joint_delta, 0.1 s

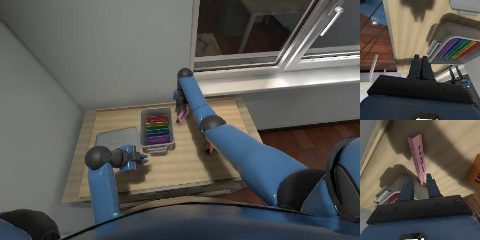R joints -10 45 49 7 -101 -135, 639 -87 136, -14 10 -98, -56 -83 0, 34. L joints 3 -18 142 30 -109 -78, 333 122 201, 20 -46 -86, 98 7 19, 9. Torso joints 742. Base. Camera 100 -9 855, 54 -7 -84, -13 -99 0

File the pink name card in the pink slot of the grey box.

R500504444499550494500 L500500499500500500501 B500500500
